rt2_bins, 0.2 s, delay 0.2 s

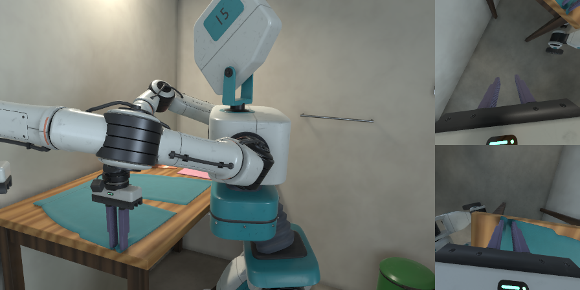R 380 133 815, 0 0 -100, 94 -35 -1, 22. L 543 420 948, 0 0 -100, -93 -36 0, 42. Base. Camera 107 937 1290, 2 -97 -23, -100 -3 4

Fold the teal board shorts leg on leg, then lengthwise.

0 130 127 128 128 128 128 227 128 128 128 128 128 128 171 128 128 128
